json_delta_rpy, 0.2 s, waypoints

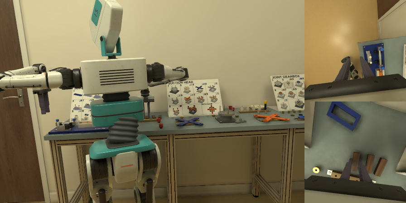R 442 -271 15, 1 0 -100, -19 -98 0, 24. L 311 403 168, 0 0 -100, 95 -31 0, 38. Base. Camera -1137 151 434, 94 -28 -18, -30 -95 -5

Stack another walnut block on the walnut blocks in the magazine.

{"right": {"position": {"x": -3.8, "y": 7.8, "z": 40.2}, "rotation": {"roll": 0.0, "pitch": -0.1, "yaw": 0.0}, "grip": 0.00}, "left": {"rotation": {"roll": 0.5, "pitch": 0.0, "yaw": 0.4}}}
